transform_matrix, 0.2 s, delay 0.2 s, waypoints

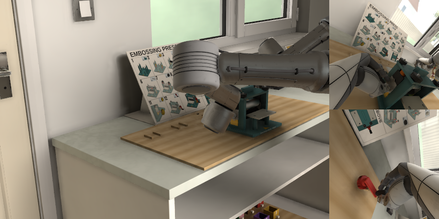R 729 -338 832, 0 -58 -81, 100 -1 1, 11, tips 16 36 134, 26 63 135, 6 64 135, -11 44 63. L 561 104 832, -3 -93 -37, -100 3 0, 4, tips 17 -40 134, 26 -61 136, 7 -61 135, -11 -43 71. Base. Camera -283 1229 1281, 69 -67 -29, -70 -71 -3
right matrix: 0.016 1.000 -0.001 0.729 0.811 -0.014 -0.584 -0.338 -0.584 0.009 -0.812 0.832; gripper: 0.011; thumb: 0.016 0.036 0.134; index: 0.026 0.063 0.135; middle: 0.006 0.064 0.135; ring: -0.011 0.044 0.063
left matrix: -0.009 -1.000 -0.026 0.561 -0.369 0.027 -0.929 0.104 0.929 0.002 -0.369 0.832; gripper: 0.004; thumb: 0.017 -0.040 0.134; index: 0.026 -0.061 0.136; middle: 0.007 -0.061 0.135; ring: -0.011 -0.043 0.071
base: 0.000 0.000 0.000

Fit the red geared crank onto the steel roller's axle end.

right matrix: 0.007 1.000 0.001 0.712 0.886 -0.006 -0.463 -0.325 -0.463 0.004 -0.886 0.836; gripper: 0.000; thumb: 0.017 0.052 0.129; index: 0.024 0.055 0.132; middle: 0.006 0.056 0.132; ring: -0.011 0.045 0.061
left matrix: -0.008 -1.000 -0.026 0.559 -0.377 0.027 -0.926 0.098 0.926 0.002 -0.377 0.832; gripper: 0.008; index: 0.027 -0.066 0.137; ring: -0.011 -0.043 0.072
